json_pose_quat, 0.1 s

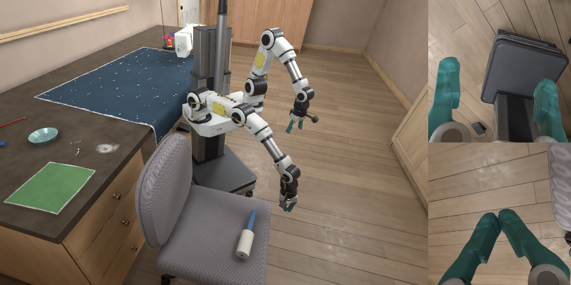R 629 -29 554, 20 5 -98, -69 -70 -17, 0. L 359 221 743, 0 0 -100, 0 -100 0, 72. Camera 993 -661 1410, -67 42 -62, 50 87 4
{"right": {"position": [0.629, -0.029, 0.554], "rotation": [0.060, -0.918, 0.382, -0.083], "gripper": 0.000}, "left": {"position": [0.359, 0.221, 0.743], "rotation": [0.000, -1.000, 0.001, 0.001], "gripper": 0.072}}

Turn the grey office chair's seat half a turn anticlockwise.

{"right": {"position": [0.629, -0.029, 0.530]}, "left": {"position": [0.358, 0.222, 0.720], "rotation": [0.000, -1.000, 0.000, 0.000]}}
